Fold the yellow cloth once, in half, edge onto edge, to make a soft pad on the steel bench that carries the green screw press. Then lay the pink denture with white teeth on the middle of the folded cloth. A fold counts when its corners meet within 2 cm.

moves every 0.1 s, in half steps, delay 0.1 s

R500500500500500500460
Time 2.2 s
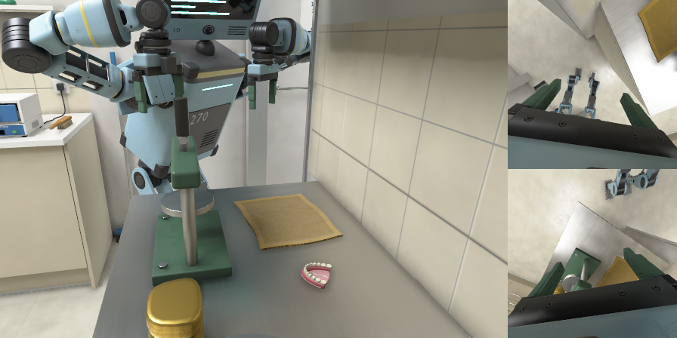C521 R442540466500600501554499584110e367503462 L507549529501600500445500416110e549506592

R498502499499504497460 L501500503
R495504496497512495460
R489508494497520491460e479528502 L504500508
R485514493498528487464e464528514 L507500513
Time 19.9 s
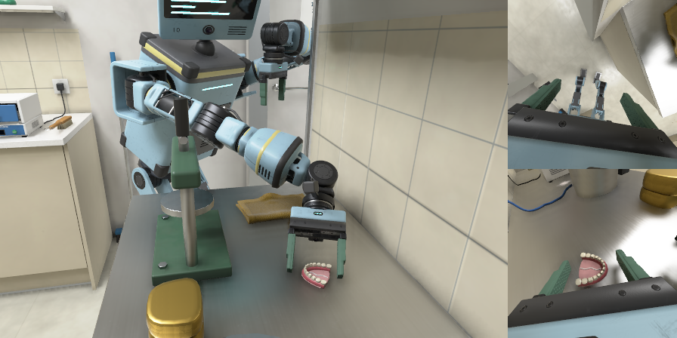C521 R529604384485553417402500518084e474552469 L516549545501600500445500416110e557508609

hold
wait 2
R500502500502500501497
hold
R500502500500500500497
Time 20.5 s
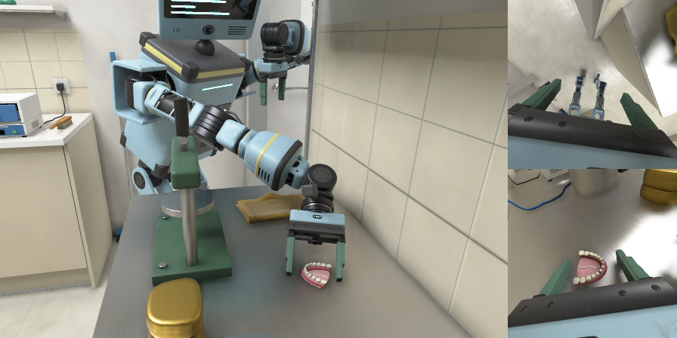C521 R529605384485553417402500518081e474553470 L516549545501600500445500416110e557508609

hold
R498502499499500502497
hold
R498502499502500501497
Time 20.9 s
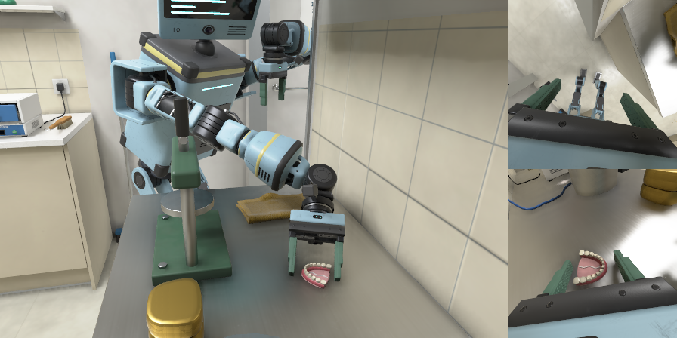C521 R529605384485553416402500517076e474554470 L516549545501600500445500416110e557508609

hold
R498502499502500501497
hold
R497502501500502500497
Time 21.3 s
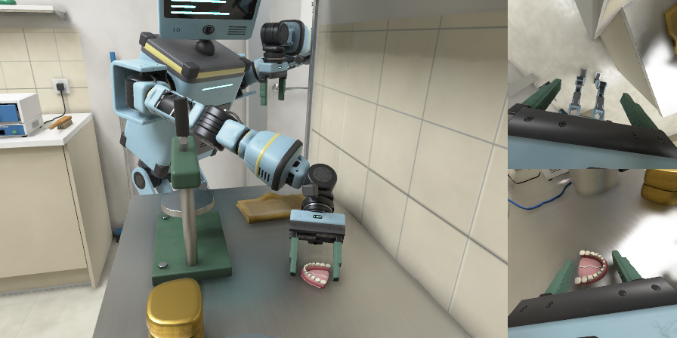C521 R529605384486553417401500517070e474553470 L516549545501600500445500416110e557508609

hold
R498502499499500502497
hold
R500502500502500501497
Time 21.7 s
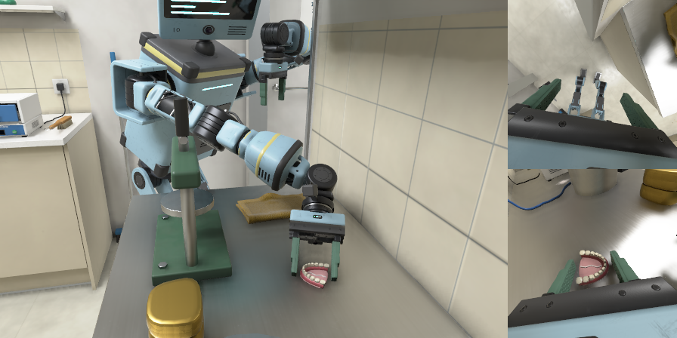C521 R529605384485553417402500518064e475554470 L516549545501600500445500416110e557508609

hold
R498502499500500500497
hold
R498502499500500500497
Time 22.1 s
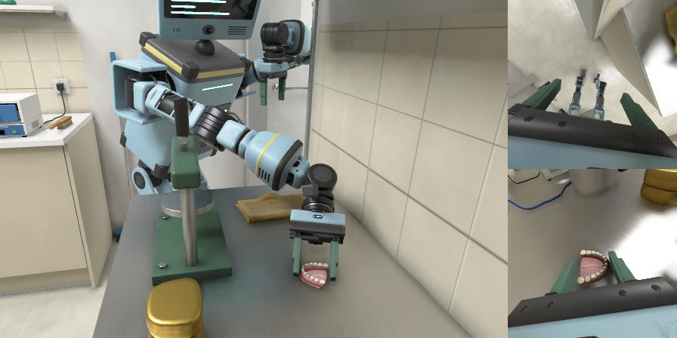C521 R529605384485553417402500517058e475554470 L516549545501600500445500416110e557508609

hold
R498502499502500501497
hold
R498502499500500500497
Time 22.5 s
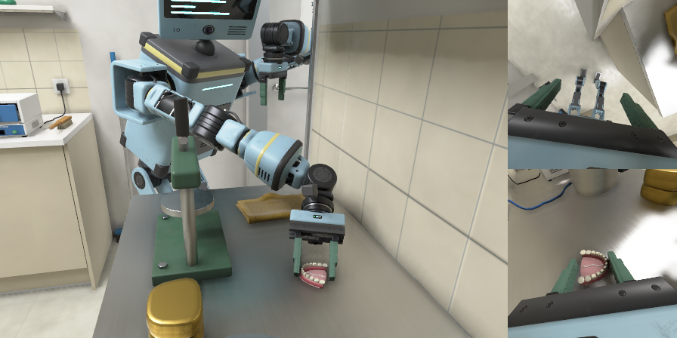C521 R529605384486553417402500517055e474553469 L516549545501600500445500416110e557508609

hold
hold
R500480500502502501500
R503456505502504501500e492472485
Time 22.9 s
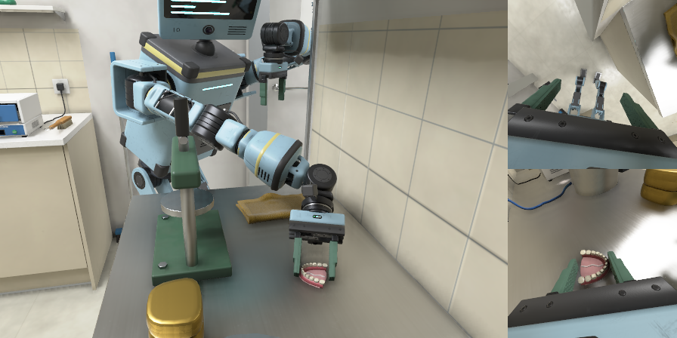C521 R529605384486553416401500517055e474553469 L516549545501600500445500416110e557508609

R513438525503508497500
R518442550506512494500
R517456566497510495500
R509480572487504500500
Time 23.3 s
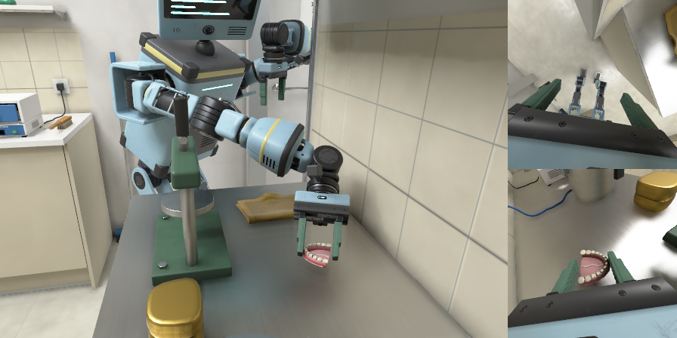C521 R531594390482556419403502522055e473545466 L516549545501600500445500416110e557508609

R501490576480500502500
R492484584473498506500
R484480596470496509500
R476480602471498512500
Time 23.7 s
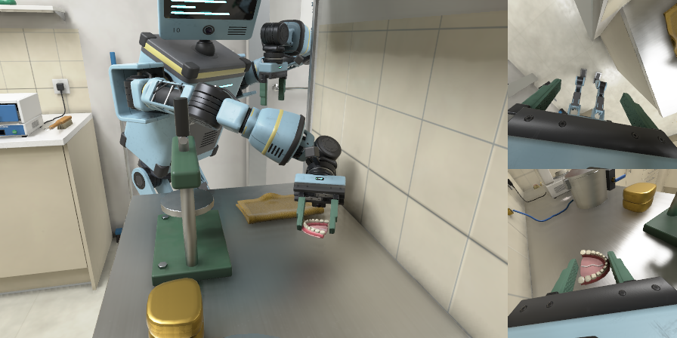C521 R531590406481544412403503523055e471537464 L516549545501600500445500416110e557508609

R469482597475500511500
R467490599484504512500
R465494596494506506500
R465504598508508501500e508488509
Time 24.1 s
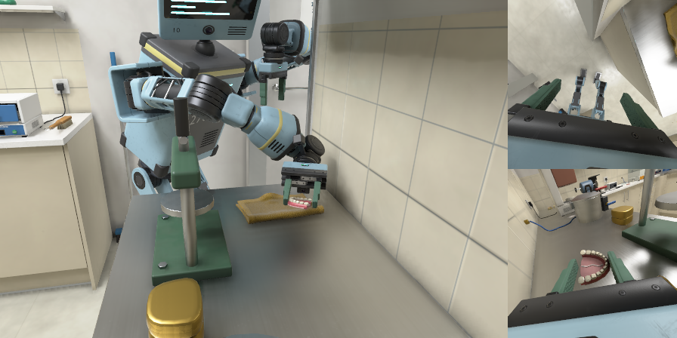C521 R525586428479527406402499522055e471533465 L516549545501600500445500416110e557508609

R468514588521512494500e505488506
R476526574528514490500e504482508
R484540558531512489500e506482508
R489556543526510489500e506500506
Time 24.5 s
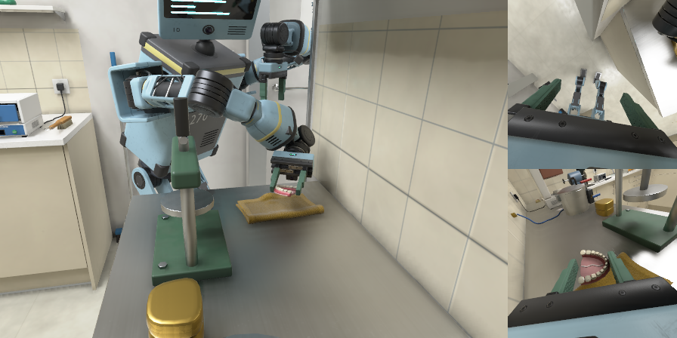C521 R518588446474538411404499528055e472530466 L516549545501600500445500416110e557508609

R491564529521508494500e504522501
R496554513514506496500
R498538506
R499518502
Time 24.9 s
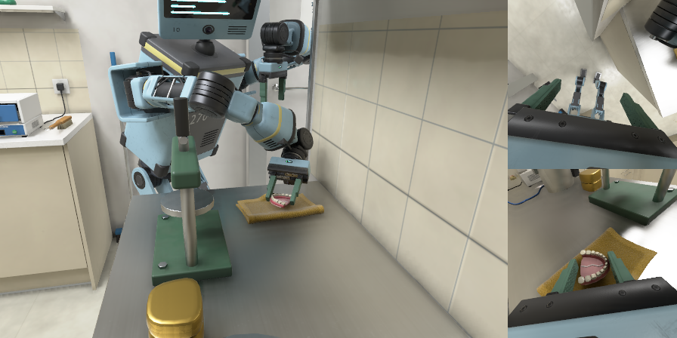C521 R516600453471553420406500534055e473532467 L516549545501600500445500416110e557508609

hold
hold
hold
R500500500500500500521
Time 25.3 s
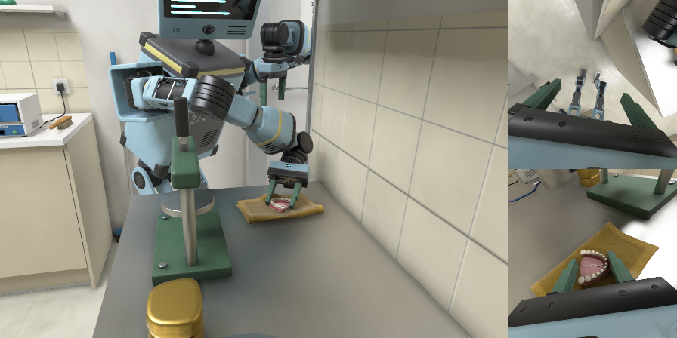C521 R516602453471553420406500534055e473534467 L516549545501600500445500416110e557508609

hold
hold
hold
hold
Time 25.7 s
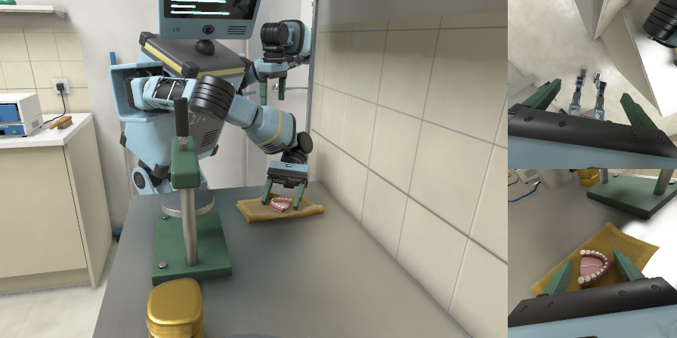C521 R516602453471553420406500534076e473534467 L516549545501600500445500416110e557508609

hold
R500474500
R500446500
R500426500
R500418500e492432506
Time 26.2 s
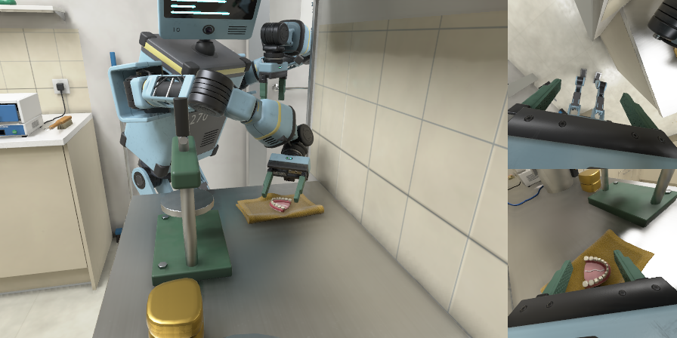C521 R516595453471553420406500534076e472530466 L516549545501600500445500416110e557508609

R502408501e490416512
R502408501e486416517
R500422500e489436515
R498440499e487456508
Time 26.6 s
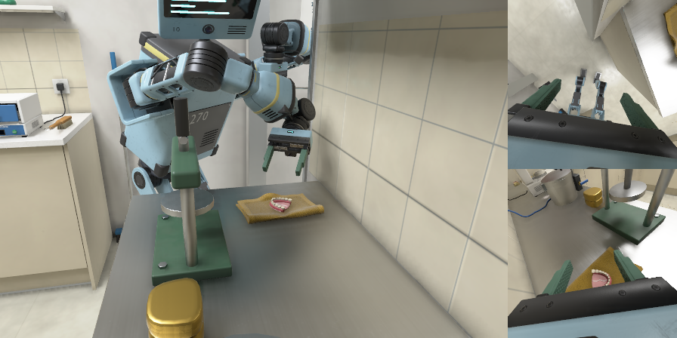C521 R516576453471553420406500534076e470514468 L516549545501600500445500416110e557508609

R500468500
R500488500
hold
hold
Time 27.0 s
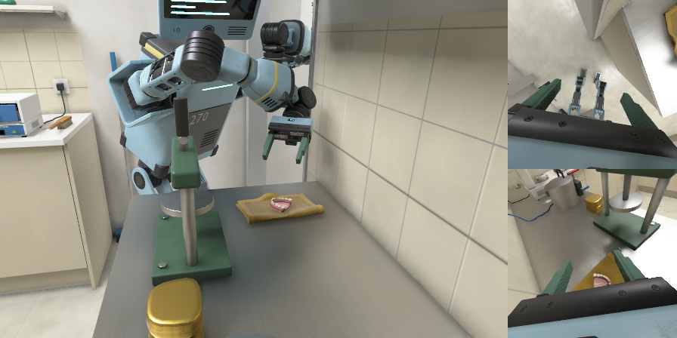C521 R516570453471553420406500534076e468509469 L516549545501600500445500416110e557508609

hold
hold
hold
hold
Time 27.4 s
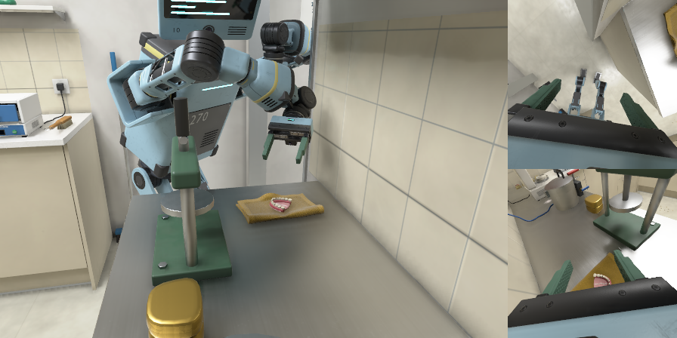C521 R516570453471553420406500534076e468508469 L516549545501600500445500416110e557508609

hold
hold
hold
hold
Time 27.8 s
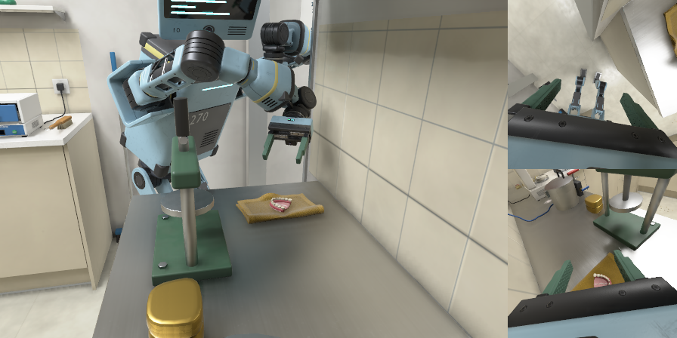C521 R516570453471553420406500534076e468509469 L516549545501600500445500416110e557508609

done
